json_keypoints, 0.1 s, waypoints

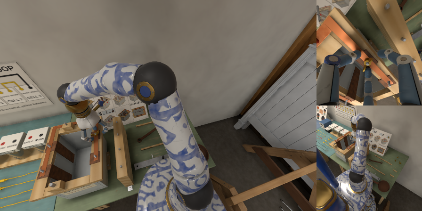R 409 316 225, 0 0 -100, -93 -38 0, 47, tips 0 -29 146, 27 14 147, -32 15 147. Base. Camera 17 124 774, 64 -19 -74, -29 -96 0
{"arm": {"points": [409.8, 315.8, 344.9, 440.4, 328.5, 224.9, 378.4, 303.4, 225.0], "thumb": [0.0, -29.0, 146.3], "index": [26.5, 14.2, 146.7], "middle": [-32.1, 14.9, 147.4]}, "base": [0.0, 0.0, 0.000]}

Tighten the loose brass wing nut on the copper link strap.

{"arm": {"points": [407.0, 322.4, 343.5, 436.2, 336.1, 223.5, 378.2, 308.0, 223.5], "thumb": [0.0, -30.9, 146.5], "index": [26.7, 14.6, 146.7], "middle": [-24.9, 14.5, 146.5]}, "base": [-0.1, 0.9, 0.003]}
